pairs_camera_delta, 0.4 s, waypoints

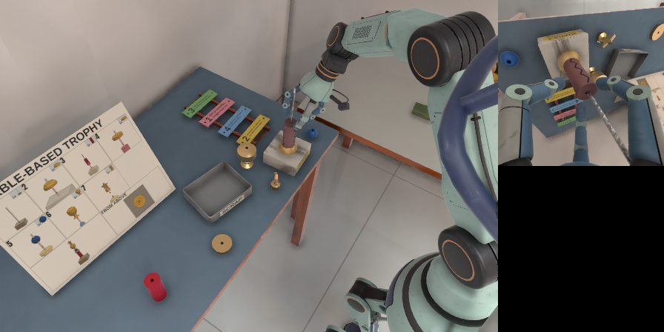R 138 -135 1119, -40 67 62, -85 -1 -53, 50, tips 0 -34 146, 28 16 146, -28 16 146. Base. Camera 976, 0 -61 -79

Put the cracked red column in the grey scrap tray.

position x=-12 y=+18 z=+17 rotation rx=+0.1 ry=+0.1 rz=-0.1 grip=-21 thumb thumb_x=+0 thumb_y=+12 thumb_z=+1 index index_x=-10 index_y=-6 index_z=+1 middle middle_x=+10 middle_y=-6 middle_z=+1
